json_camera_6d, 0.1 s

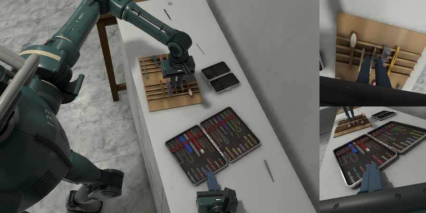R 159 220 959, -5 -57 82, 100 -4 3, 0. L 61 -85 1131, -1 53 85, -98 17 -11, 12. Base. Camera 1747, 1 -53 -85
{"right": {"position": [0.159, 0.220, 0.959], "rotation": [-0.020, -0.820, -0.573, 0.999, -0.043, 0.026], "gripper": 0.000}, "left": {"position": [0.061, -0.085, 1.131], "rotation": [0.202, 0.832, -0.516, -0.979, 0.167, -0.114], "gripper": 0.012}, "base": [0.000, 0.000, 0.000]}

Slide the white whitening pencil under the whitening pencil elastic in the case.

{"right": {"position": [0.158, 0.224, 0.964], "rotation": [-0.018, -0.827, -0.562, 0.999, -0.043, 0.030], "gripper": 0.000}, "left": {"position": [0.061, -0.084, 1.131], "rotation": [0.203, 0.833, -0.515, -0.979, 0.167, -0.115], "gripper": 0.012}, "base": [0.000, 0.000, 0.000]}
